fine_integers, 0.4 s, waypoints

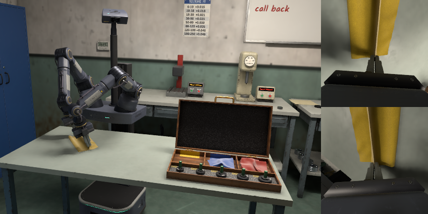R 386 -46 37, -24 19 -95, 76 -58 -31, 2. L 530 146 35, -24 18 -95, -76 58 30, 2. Base. Camera 1759 1027 636, -91 -33 -24, -35 94 3
38621,-4565,3731,-25594,-12634,1921,214,52976,14608,3533,13177,-26706,-4138,207,0,0,0

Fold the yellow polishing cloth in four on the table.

38175,-4202,2623,-26242,-12848,1521,53,52731,14898,2464,13247,-27151,-3240,0,1,-42,-2
